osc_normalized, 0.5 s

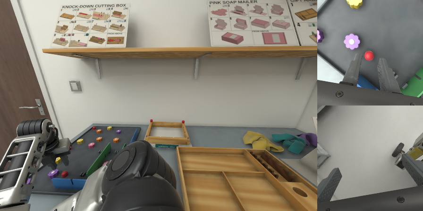R 272 -289 252, -32 -34 -88, -73 68 0, 110. L -291 507 73, -8 27 -96, 95 30 0, 30. Base. Head 80 18. Camera 56 92 447, 17 94 -31, 98 -17 0

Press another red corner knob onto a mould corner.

[0.000, 0.000, 0.000, 0.000, 0.000, 0.000, -1.00, 0.003, 0.006, -0.133, -0.028, -0.004, -0.002, 0.46, 0.000, 0.000, 0.000, 0.000, 0.000]
